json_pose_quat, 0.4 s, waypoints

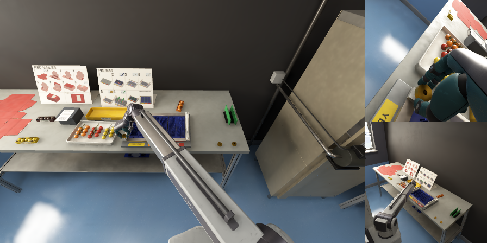R 634 553 77, 0 0 -100, -3 100 0, 21, tips 15 28 121, 24 63 123, 6 65 122, -8 29 72, -17 28 65. Base. Head 1 46. Camera 35 175 832, 70 2 -72, 3 -100 0
{"arm": {"position": [0.634, 0.553, 0.077], "rotation": [0.001, 0.013, -1.000, 0.001], "gripper": 0.021, "thumb": [0.015, 0.028, 0.121], "index": [0.024, 0.063, 0.123], "middle": [0.006, 0.065, 0.122], "ring": [-0.008, 0.029, 0.072], "little": [-0.017, 0.028, 0.065]}, "base": [0.000, 0.000, 0.000], "head": [0.025, 0.800]}

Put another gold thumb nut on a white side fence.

{"arm": {"position": [0.634, 0.550, 0.076], "rotation": [0.000, 0.011, -1.000, 0.001], "gripper": 0.006, "thumb": [0.017, 0.048, 0.114], "index": [0.022, 0.052, 0.120], "middle": [0.005, 0.055, 0.119], "ring": [-0.008, 0.029, 0.069], "little": [-0.015, 0.029, 0.067]}, "head": [0.027, 0.800]}
